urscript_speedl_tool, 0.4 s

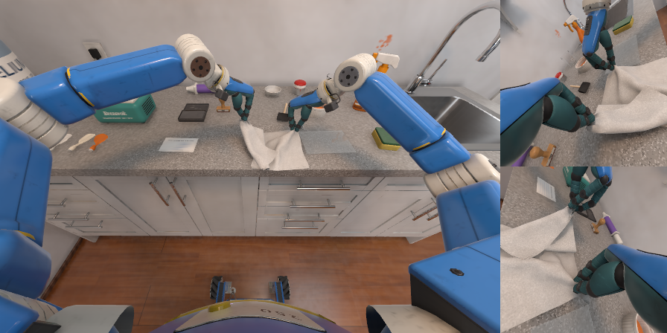R 157 345 482, 0 100 0, -74 0 68, 0, tips 15 42 125, 22 53 126, 5 52 126. L -19 303 481, 7 100 6, -74 9 -66, 0, tips 13 -45 123, 21 -44 123, 4 -51 127. Base. Head 0 49. Camera 1326, 0 75 66, 100 0 0

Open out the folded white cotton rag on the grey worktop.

speedl(in_tool([0.010, -0.012, -0.042, -0.01, 0.01, -0.01]), a=5) # right
rq_move(255) # right
set_thumb([0.000, 0.000, 0.000]) # right
set_index([0.000, 0.000, 0.000]) # right
set_middle([0.000, 0.000, 0.000]) # right
speedl(in_tool([-0.010, 0.027, -0.033, 0.04, 0.01, 0.06]), a=5) # left
rq_move(255) # left
set_thumb([0.000, 0.000, 0.000]) # left
set_index([0.000, 0.000, 0.000]) # left
set_middle([0.000, 0.000, 0.000]) # left
set_base([0.000, 0.000, 0.000])
set_head([0.00, 0.00])
